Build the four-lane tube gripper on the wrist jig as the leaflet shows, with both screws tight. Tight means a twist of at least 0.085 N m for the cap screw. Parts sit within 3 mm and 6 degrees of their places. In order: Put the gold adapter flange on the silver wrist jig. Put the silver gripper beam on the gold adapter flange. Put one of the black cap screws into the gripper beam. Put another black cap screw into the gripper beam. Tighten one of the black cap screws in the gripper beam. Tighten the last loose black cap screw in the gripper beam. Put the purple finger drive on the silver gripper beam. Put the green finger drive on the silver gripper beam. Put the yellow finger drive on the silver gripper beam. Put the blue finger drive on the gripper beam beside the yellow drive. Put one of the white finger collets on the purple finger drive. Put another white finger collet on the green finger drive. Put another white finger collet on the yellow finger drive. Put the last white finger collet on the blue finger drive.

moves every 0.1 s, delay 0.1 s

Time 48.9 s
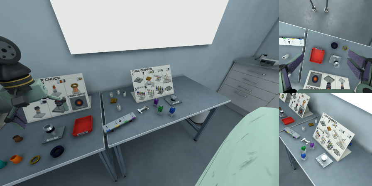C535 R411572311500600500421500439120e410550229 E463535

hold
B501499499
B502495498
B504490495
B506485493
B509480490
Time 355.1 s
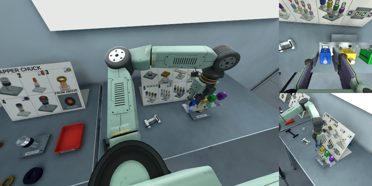C548 R574600327500600500597500524041e484548331 E488548

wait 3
R500499499
hold
R500500500
hold
hold
R500490500
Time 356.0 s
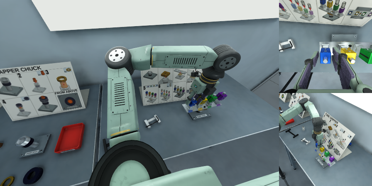C548 R574600327500600500597500524041e484548331 E488548

R499480500
R494473499500501500500
R486471497500502500500
R473480495500503500500
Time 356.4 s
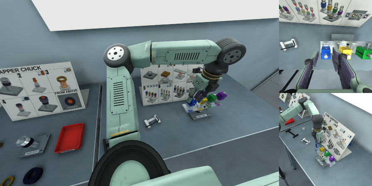C548 R573593327500600500597500523041e483545330 E488548

R461492494500503500500
R455499495500503501500e458509490
R455501496500504501500
R456503497500504501500
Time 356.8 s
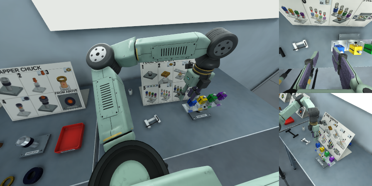C548 R558587324500600500598500519041e470544326 E488548

R456505497499504500500
R456507497499505500500e457508479
R456509498500505501500e457503473
R458509499500504501500e461504471
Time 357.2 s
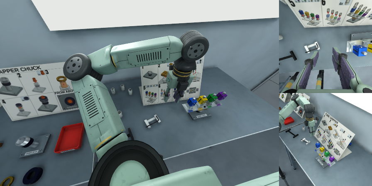C548 R537590322501600500599499512041e447549315 E488548

R458511499499504501500e461501466
R457511500499505501500
R457512500500505501500e465505462
R457514500500504500500e466504457
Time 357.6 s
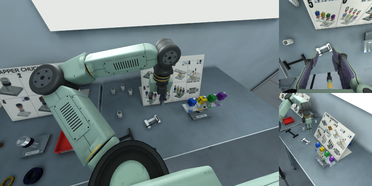C548 R519595322500600500600500505041e431552300 E488548

R456513500500504500500
R458512500500504500500e474510459
R457513500500504501500e477505456
R456513500500504501500
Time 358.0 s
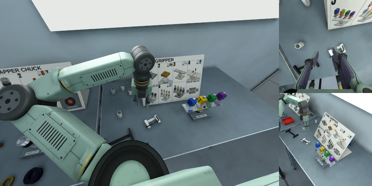C548 R503600322501600500600499500041e421555286 E488548

R456513500500505501500e483509457
R457515501500505501500e486504456
R461516502500504501500
R468517502500503500500
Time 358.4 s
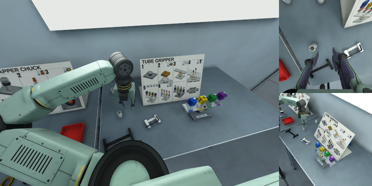C548 R484605321500600500600500493041e414558266 E488548

R476518502500503500500
R484516501
R491512501
R496507500
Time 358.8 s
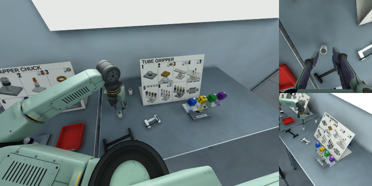C548 R473613322500600500599500488041e411565258 E488548

R499502500
hold
hold
R500505500
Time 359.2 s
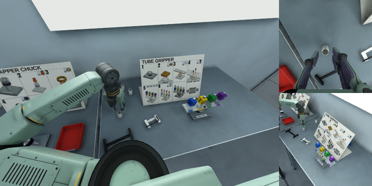C548 R472614322500600500599500489041e411566257 E488548

R499510500
R499513500
R499515500
R500515499
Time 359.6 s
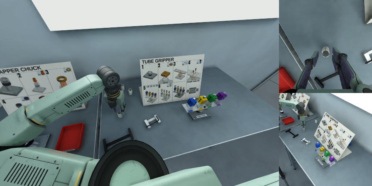C548 R472619322500600500599500489041e411567257 E488548

R500513499
R501509500
R500506500
R500503500
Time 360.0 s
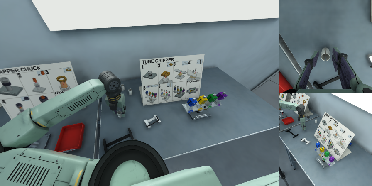C548 R472624322500600500599500489041e410570256 E488548

hold
hold
R500499500500500500460
R500500500500500500460
R500500500500500500460
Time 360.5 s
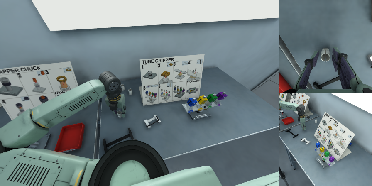C548 R472624322500600500599500489041e410570256 E488548

hold
hold
hold
hold
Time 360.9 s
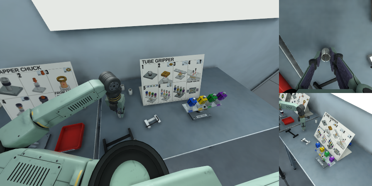C548 R472624322500600500599500489025e410570256 E488548

hold
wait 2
R500490500
R501479500
R504469500500499500500
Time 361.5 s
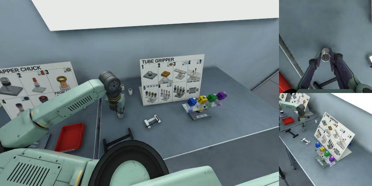C548 R472622322500600500599500489024e410569256 E488548

R509463500500498500500
R520464500500498500500
R531466500500498500500
R536471500499498500500
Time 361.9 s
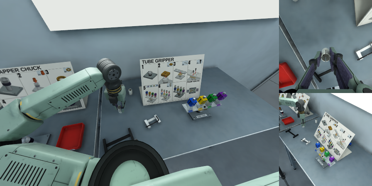C548 R476608322500600501600500491024e412561260 E488548

R537474500499497500500
R538477500500497500500
R540479500500497499500
R541481500500496499500
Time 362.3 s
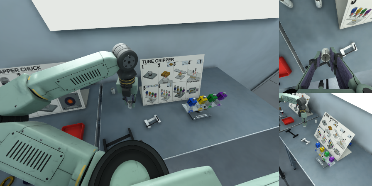C548 R494595322499600500600501495024e420546276 E488548

R541482500500496499500
R543484500500497500500e525486537
R543485500500497499500e526495542
R545486501500497499500e530499544
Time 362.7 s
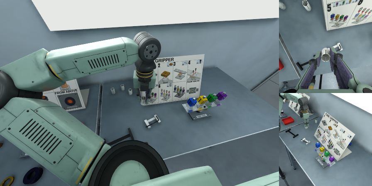C548 R509589322499600500600501500024e428539286 E488548

R544488501500497500500e533497540
R545490501500497500500e537500540
R544491501500496500500e537500536
R544492502500496499500e538497531
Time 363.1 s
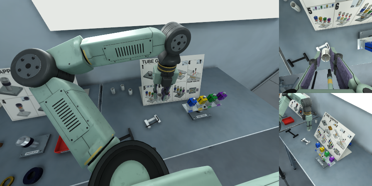C548 R529583323499600500600501504024e442537304 E488548

R543492502501497499500e540501530
R544493502501497499500
R545494503500497500500e543495521
R545494504500497500500e546503524
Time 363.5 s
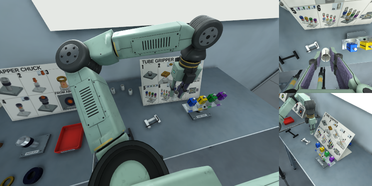C548 R547580324499600500600501510024e459537317 E488548

R545496504500497499500e545506521
R545499505501496499500
R544499506501497499500
R545499507501497499500
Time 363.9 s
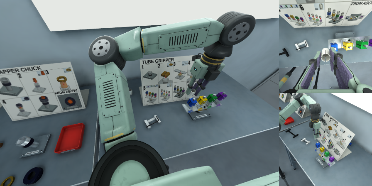C548 R567579326499600499599501515024e479537325 E488548

R545500508
R545501509501498500500e544501503
R544500510501497499500
R545501511500497499500
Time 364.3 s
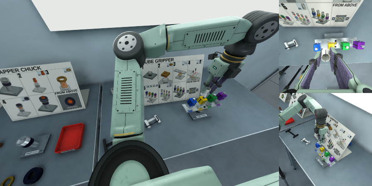C548 R586578330499600500598501518024e498535327 E488548

R544501511501498499500
R544502511501498499500
R541502510501498499500
R537504509
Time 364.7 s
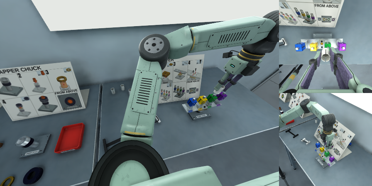C548 R607579335499600499597501523024e522537325 E488548

R531506507
R523506506
R514505505
R507502504
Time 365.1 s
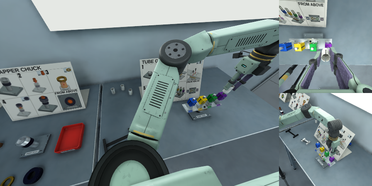C548 R618581337499600500597501523024e531540323 E488548

R502501502
R500500501500499500500
hold
hold
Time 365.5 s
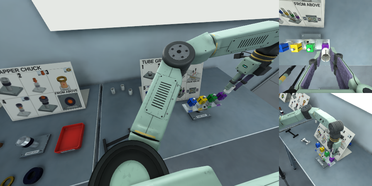C548 R620582338500600500597500524024e533540323 E488548

hold
R499502501
R498504501
R499505501
R500505500
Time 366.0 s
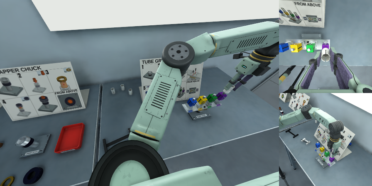C548 R620582338500600500597500524024e533540323 E488548

R500505500
R500505500
R500505500
R500505500
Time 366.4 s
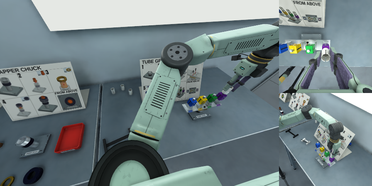C548 R620585338500600500597500524024e532541324 E488548

R500505500
R500505500
R500505500
R500504500
